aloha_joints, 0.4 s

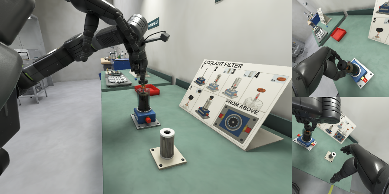R joints 123 32 -59 99 82 -116 62, 461 -137 1169, 0 0 -100, 100 0 0, 96, tips 15 -12 123, 21 106 124, 4 106 125, -13 107 122, -28 104 102. L joints 127 2 -102 53 84 -115 112, 607 91 1051, 0 0 -100, -31 -95 -1, 23, tips 15 -21 124, 16 -72 125, 7 -45 62, -10 -42 56, -22 -42 51. Torso joints 180. Camera 440 -516 1183, 27 91 -32, 96 -29 -3
[2.210, 0.029, -1.783, 0.920, 1.457, -2.011, 1.956, 0.24, 0.015, -0.021, 0.124, 0.016, -0.072, 0.125, 0.007, -0.045, 0.062, -0.010, -0.042, 0.056, -0.022, -0.042, 0.051, 2.154, 0.565, -1.022, 1.735, 1.434, -2.017, 1.086, 1.00, 0.015, -0.012, 0.123, 0.021, 0.106, 0.124, 0.004, 0.106, 0.125, -0.013, 0.107, 0.122, -0.028, 0.104, 0.102, 0.180]

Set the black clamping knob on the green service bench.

[2.246, 0.018, -1.854, 0.908, 1.528, -1.977, 1.948, 0.08, 0.016, -0.031, 0.122, 0.017, -0.060, 0.123, 0.007, -0.044, 0.063, -0.011, -0.043, 0.056, -0.022, -0.042, 0.051, 2.155, 0.564, -1.022, 1.735, 1.434, -2.017, 1.086, 1.00, 0.015, -0.012, 0.123, 0.021, 0.106, 0.124, 0.004, 0.106, 0.125, -0.013, 0.107, 0.122, -0.028, 0.104, 0.102, 0.180]
